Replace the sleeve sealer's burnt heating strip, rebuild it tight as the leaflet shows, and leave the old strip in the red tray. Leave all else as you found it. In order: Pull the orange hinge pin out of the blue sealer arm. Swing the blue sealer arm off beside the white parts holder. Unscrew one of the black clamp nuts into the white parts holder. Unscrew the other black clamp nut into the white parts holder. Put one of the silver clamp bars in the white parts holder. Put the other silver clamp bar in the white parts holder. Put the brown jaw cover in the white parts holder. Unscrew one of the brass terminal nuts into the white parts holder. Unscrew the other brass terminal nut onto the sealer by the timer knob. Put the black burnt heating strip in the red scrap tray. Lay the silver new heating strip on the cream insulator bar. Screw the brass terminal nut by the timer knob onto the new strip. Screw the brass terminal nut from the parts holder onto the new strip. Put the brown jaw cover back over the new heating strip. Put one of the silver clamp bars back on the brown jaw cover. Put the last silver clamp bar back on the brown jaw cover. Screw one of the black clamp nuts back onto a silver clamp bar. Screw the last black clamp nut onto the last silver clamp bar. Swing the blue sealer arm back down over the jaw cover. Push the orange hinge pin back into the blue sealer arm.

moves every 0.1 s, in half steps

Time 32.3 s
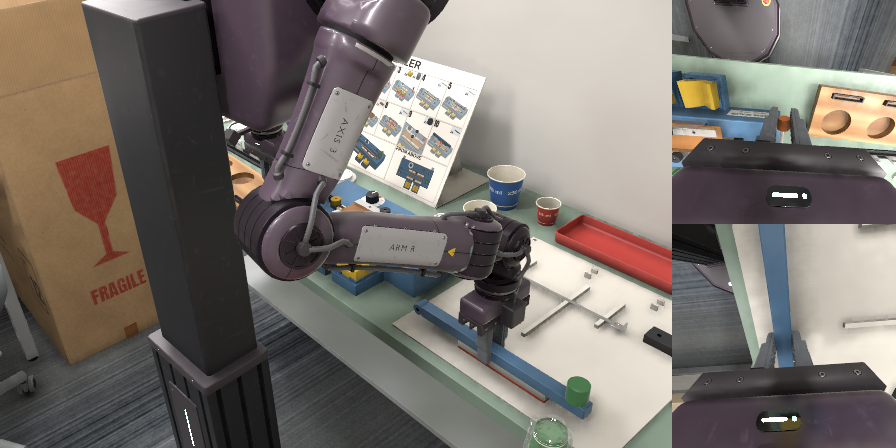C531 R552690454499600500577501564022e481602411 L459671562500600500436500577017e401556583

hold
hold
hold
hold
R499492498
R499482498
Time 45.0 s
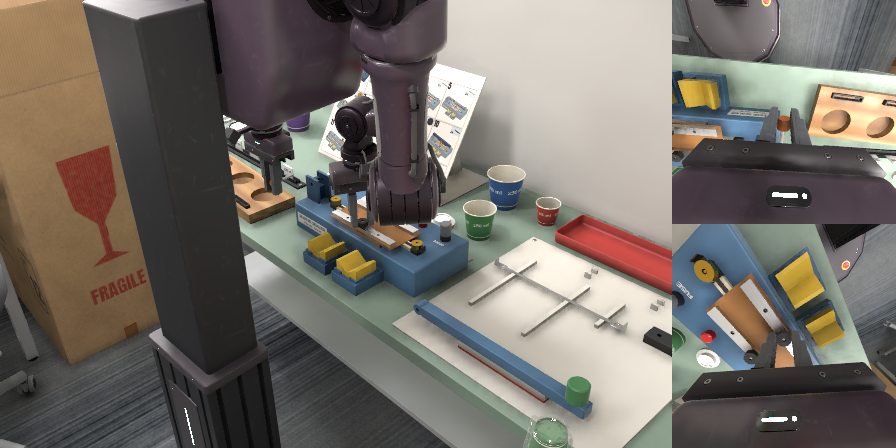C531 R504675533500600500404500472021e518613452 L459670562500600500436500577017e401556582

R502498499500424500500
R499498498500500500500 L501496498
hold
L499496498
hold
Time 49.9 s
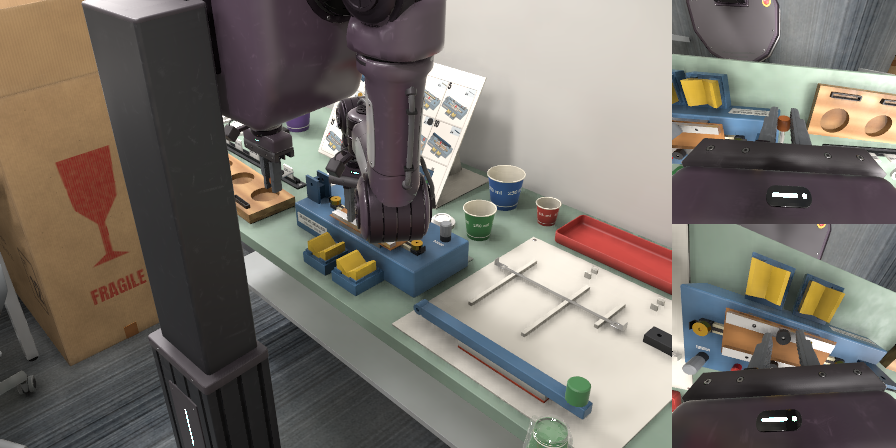C531 R504674533499600499413500549033e513614443 L459669562500600500436500577017e401555582

R499498496500554500500
R499500498500554500500
R499500498499554498500
R499498498499554498500
R501498498502554499500
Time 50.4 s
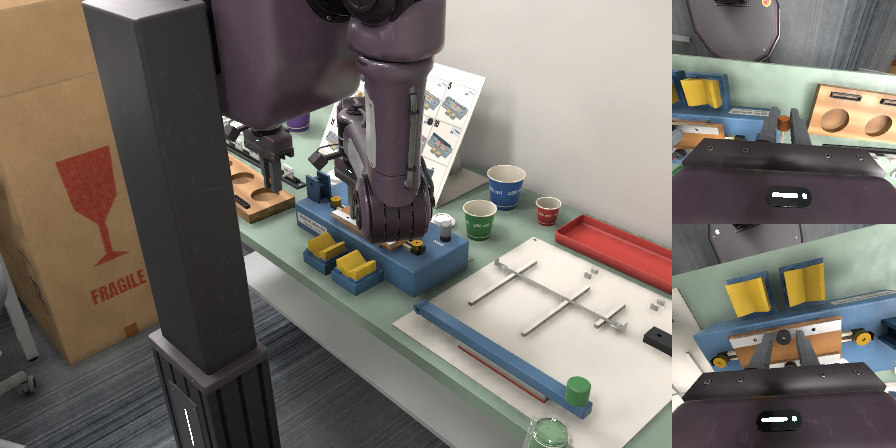C531 R504674533500600499445501583033e513614444 L459669562500600500436500577017e401555582

R501498498502554499500
R501500496500554500500
R499500496500554500500
R498498499500554500500
R499498498500554500500
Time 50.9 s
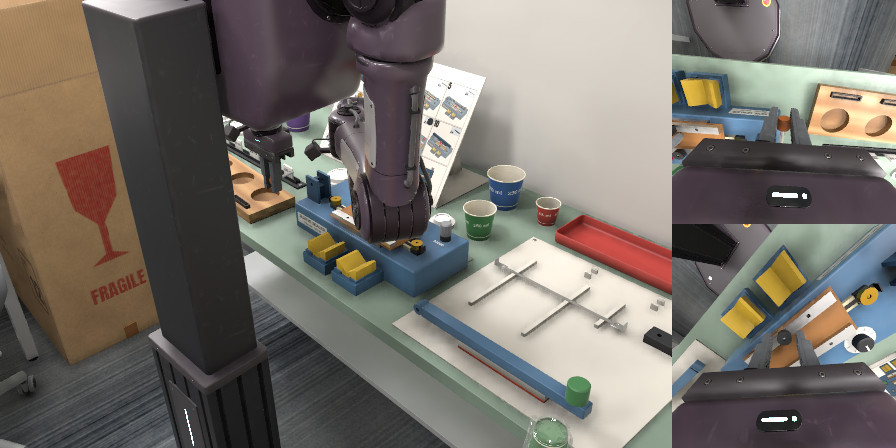C531 R504674533499600500500500600033e512614444 L459669562500600500436500577017e401555582

R499498498500554500500
R501500498500554500500
R501500498501554498500
R501498498501554498500
R499498498500554500500
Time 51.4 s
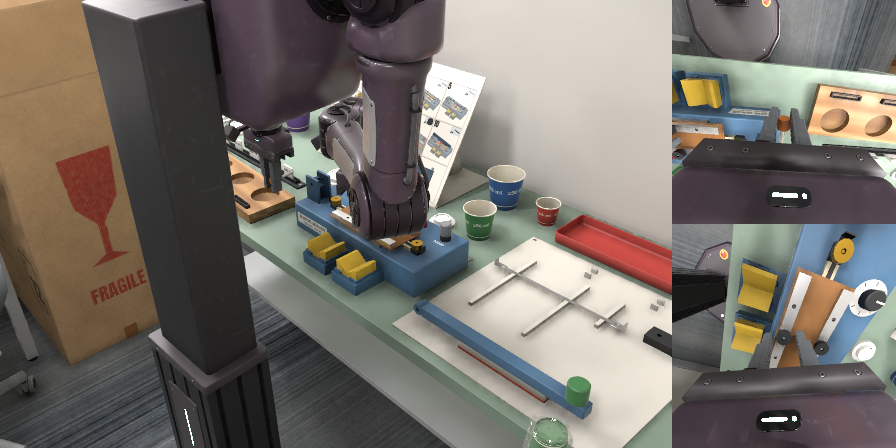C531 R504674533500600500545500589033e512614446 L459669562500600500436500577017e401555582

R499498498500500500500 L499496498
hold
hold
L501498496
hold
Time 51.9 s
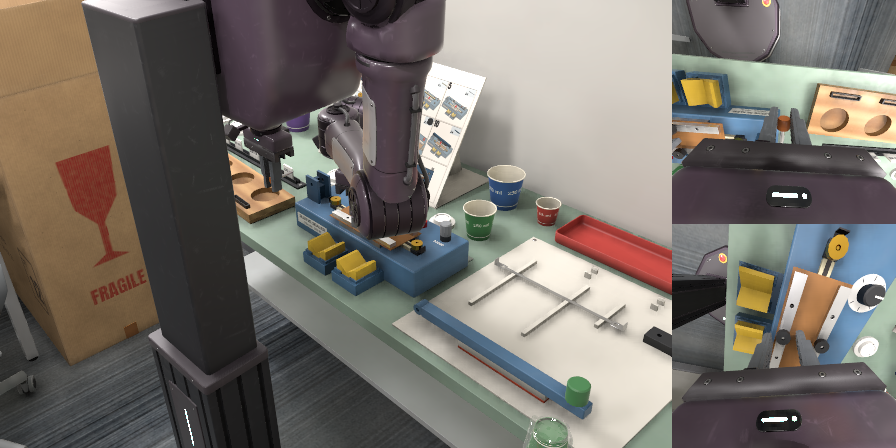C531 R504674533500600500550500587033e512614446 L459669562500600500436500577017e401555582

L499494498
L499494498
hold
hold
hold
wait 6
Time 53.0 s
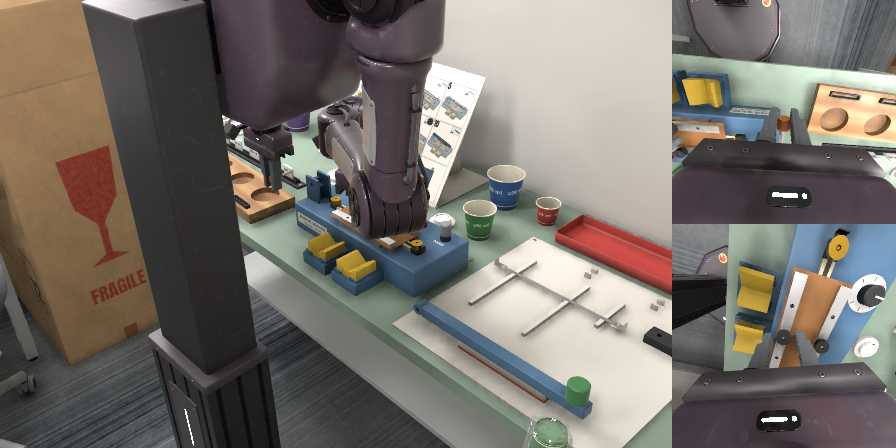C531 R504674533500600500550500587033e512614446 L459668562500600500436500577017e400555582

R499496498500506500500 L499494498
R499496498500526500500
R499496496500546500500
R501498496500554500500
R501498498500554500500
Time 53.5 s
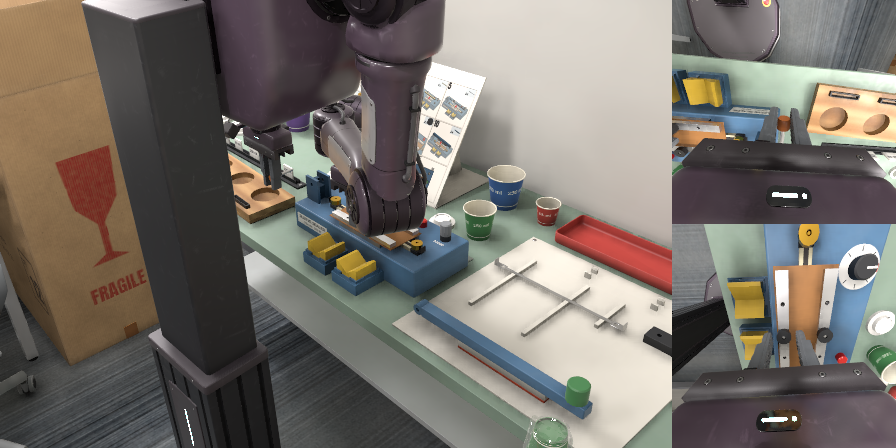C531 R504673533500600500576500564033e511614448 L459667563500600500436500577017e400554582

R499500498500554500500
R499498498500500500500 L501496496
hold
hold
hold
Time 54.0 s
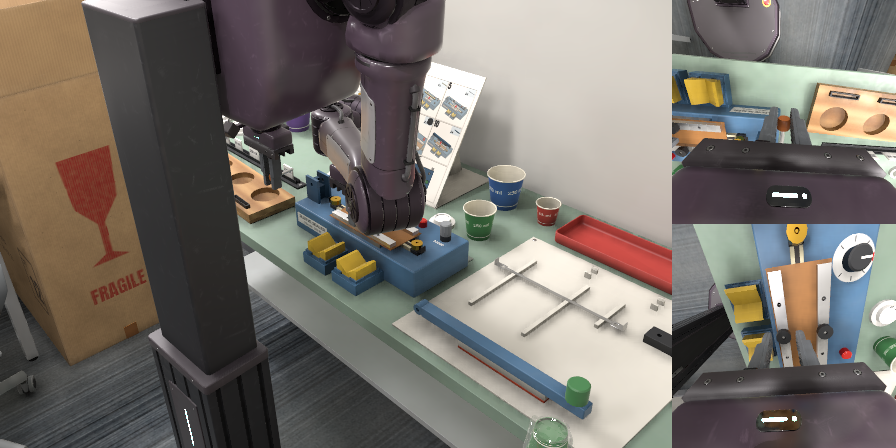C531 R504673533500600500580500560033e511613449 L459667562500600500436500577017e400554582

L499498498
L499494498
hold
hold
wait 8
L499494498
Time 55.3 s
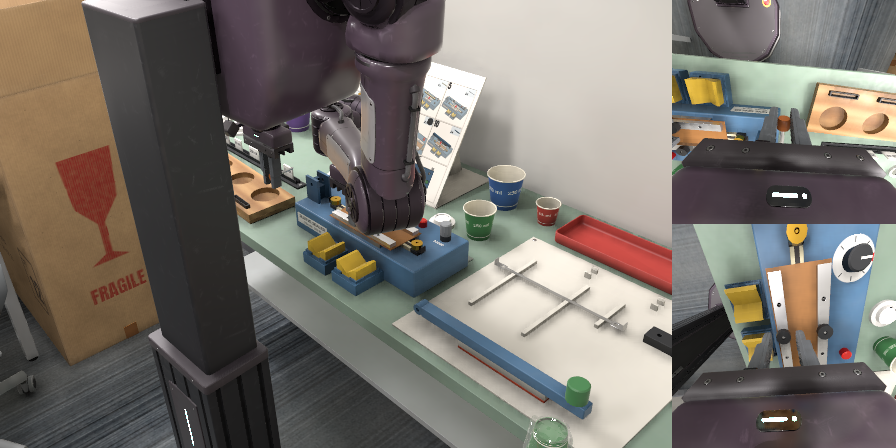C531 R504673533500600500580500560033e511613449 L459667562500600500436500577017e400554582

R499496498e505500496
hold
R501496496e507502488
hold
Re503502489
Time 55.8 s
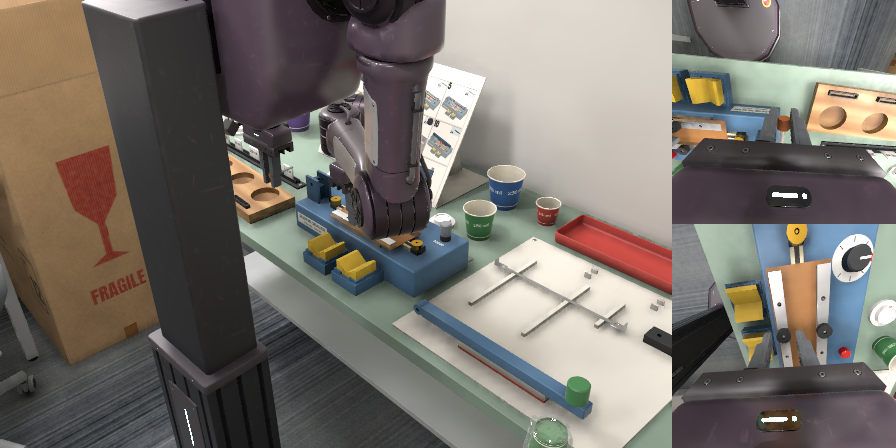C531 R504673533500600500580500561033e513614446 L459666562500600500436500577017e400554582

hold
hold
Re501500496
hold
hold
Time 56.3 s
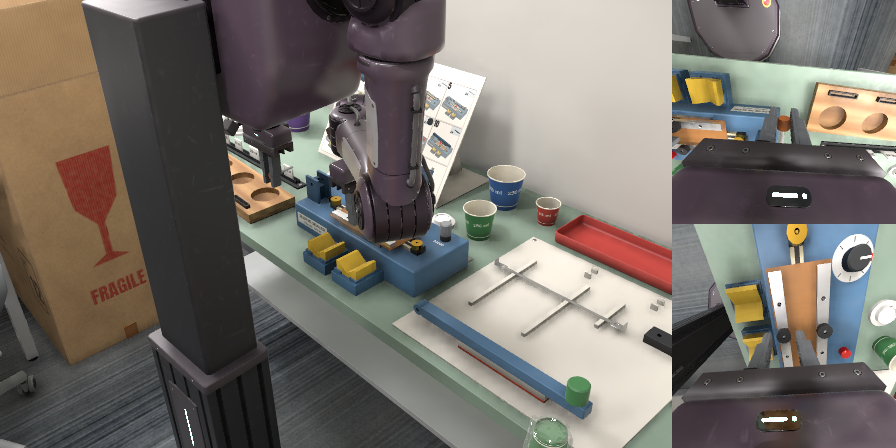C531 R504673533500600500580500560033e513614444 L459666563500600500436500577017e400554582

hold
R499500498500506500500
R499500498500522500500
R501498498500536500500
R499498498500534500500
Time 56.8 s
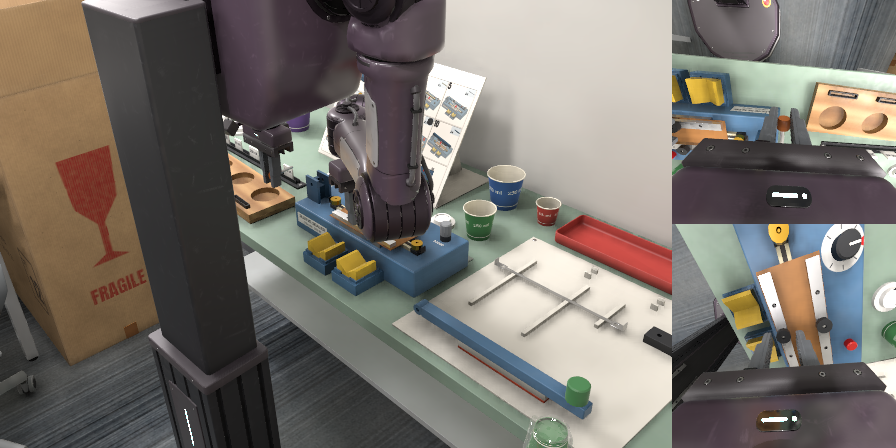C531 R504673533500600500590501545033e513614445 L459666563500600500436500577017e400554582

R499498496500518500500
hold
hold
R499500496502500499500
hold
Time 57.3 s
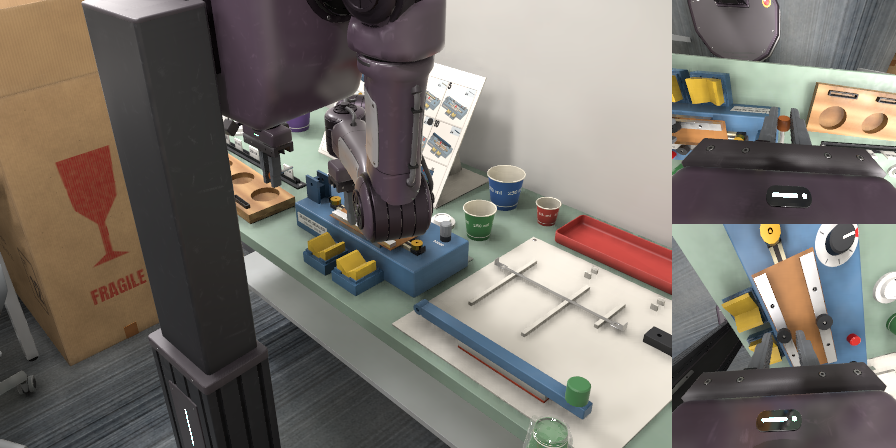C531 R504673533500600500592500540033e513614445 L459666562500600500436500577017e400554582

hold
hold
R501498498500500500492
hold
hold
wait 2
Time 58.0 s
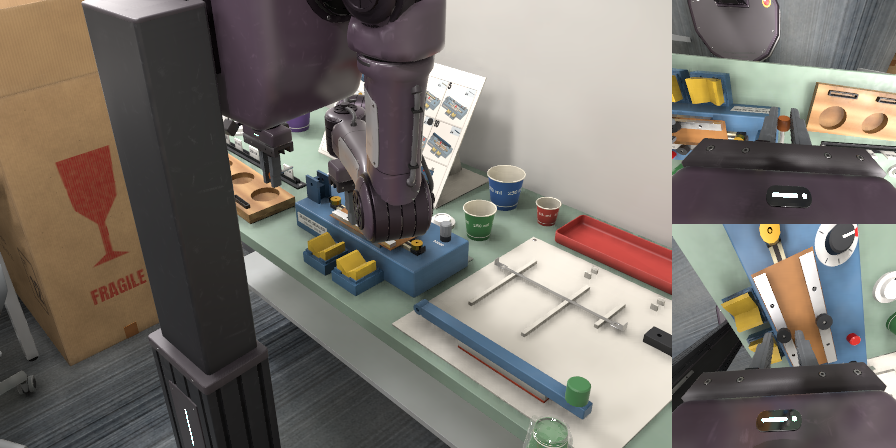C531 R504673533500600500592500540025e513614444 L459666563500600500436500577017e400554582

R499498498500500500492
hold
R499500498500500500492
hold
R499498498500500500497
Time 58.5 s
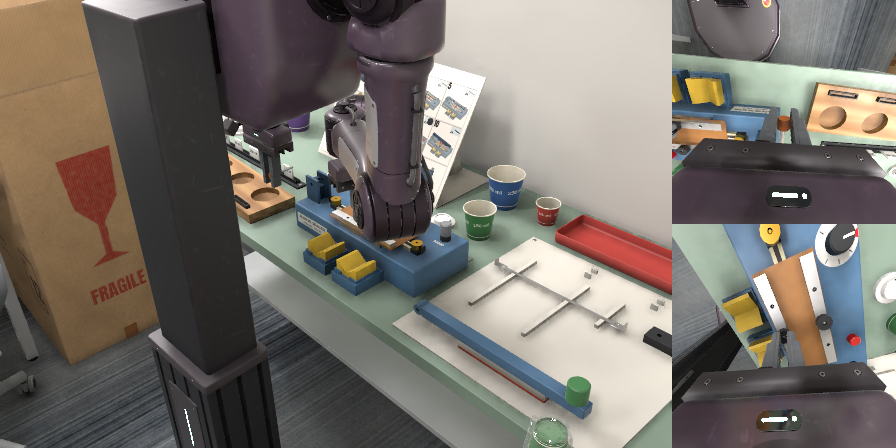C531 R504673533500600500592500540008e513614445 L459666563500600500436500577017e400554582

hold
hold
R501500496
hold
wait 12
R499498498500500500533 L501494496
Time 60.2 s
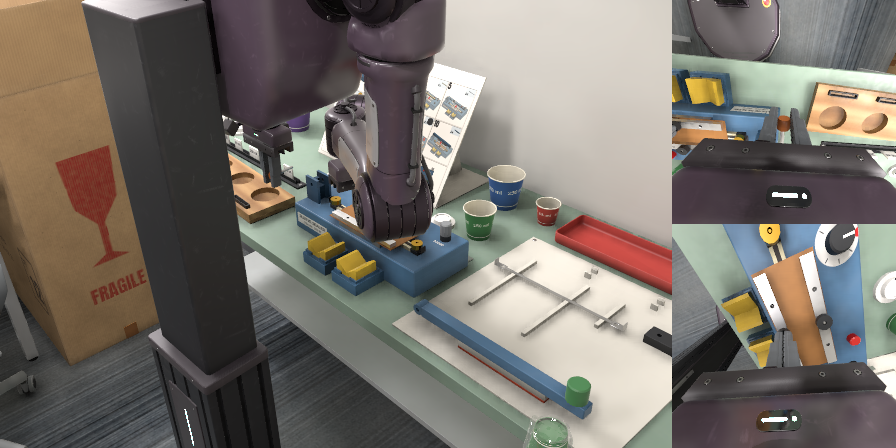C531 R504673533500600500592500540001e513614445 L459666562500600500436500577017e400554582

hold
L499498498
hold
hold
hold
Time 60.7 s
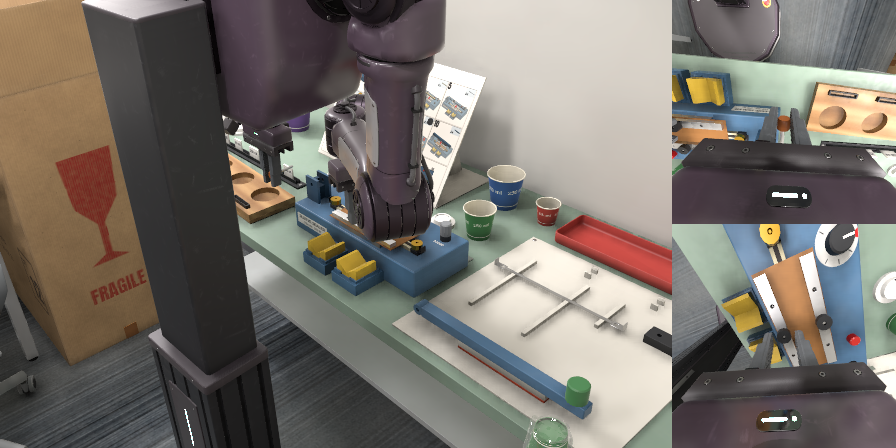C531 R504673533500600500592500540034e513614445 L459666562500600500436500577017e400553582

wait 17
R499500496
hold
hold
R501500498
hold
R499498498500500500492
hold
hold
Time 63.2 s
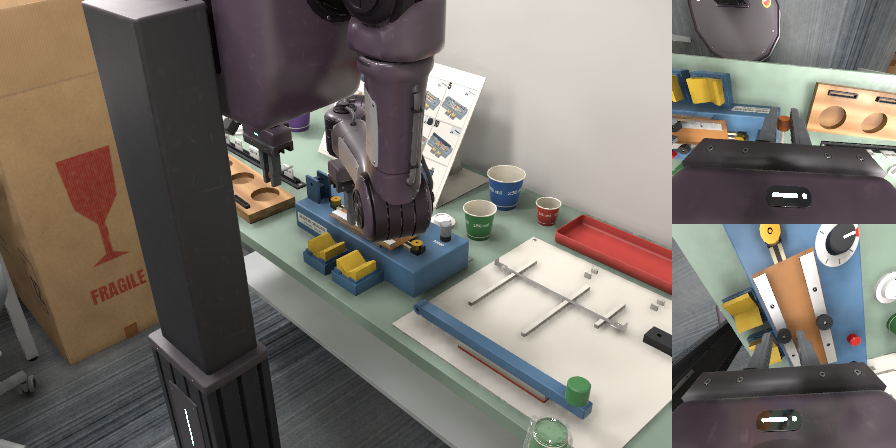C531 R504673533500600499592500540034e513614445 L459666562500600500436500577017e400553582

hold
R501500496500500500492
R501500496500500500492
R499498498502500499492
R499498498502500499492
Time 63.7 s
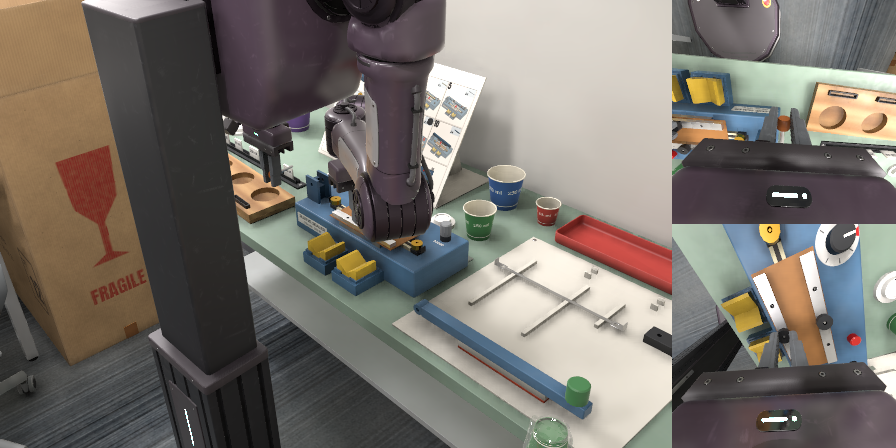C531 R504673533500600500592500540014e513614445 L459666562500600500436500577017e400553582

R499500498500500500494
R499500498500500500496
R501498498500500500497
hold
hold
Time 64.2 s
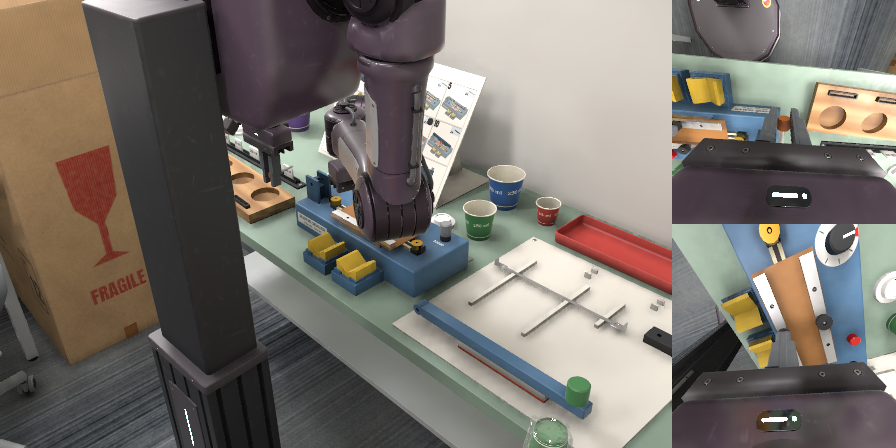C531 R504673533500600499592500540000e513614445 L459666562500600500436500577017e400553582

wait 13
R499498498500500500531
hold
hold
hold
hold
hold
hold
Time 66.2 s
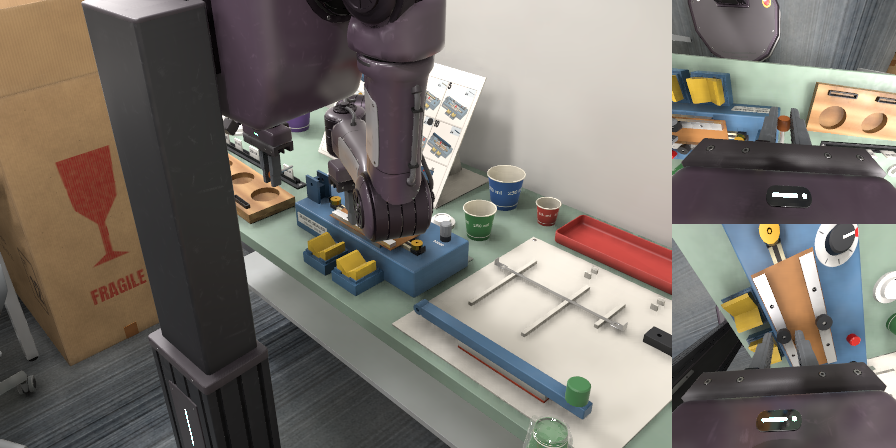C531 R504673533500600499592500540031e513614445 L459666562500600500436500577017e400553582

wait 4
R499500496
R499502496
hold
R501502498
hold
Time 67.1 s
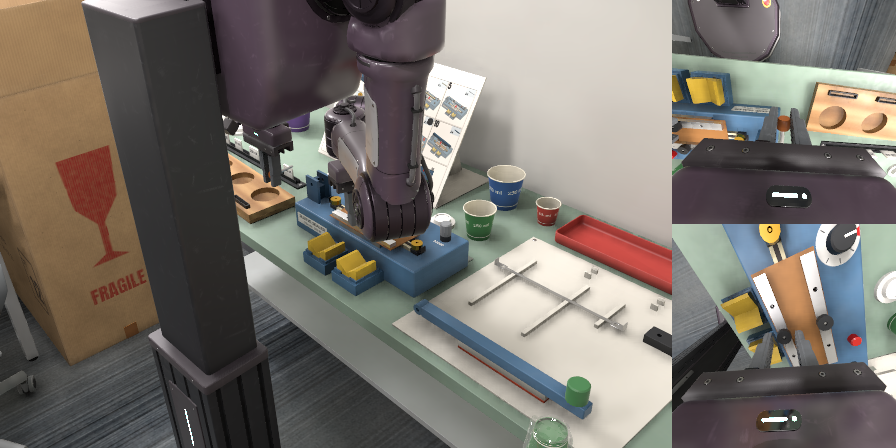C531 R504673533500600499592500540031e513614445 L459666562500600500436500577017e400553582

hold
R499498498
hold
R501500496
R501504496
R499506496
R499506498
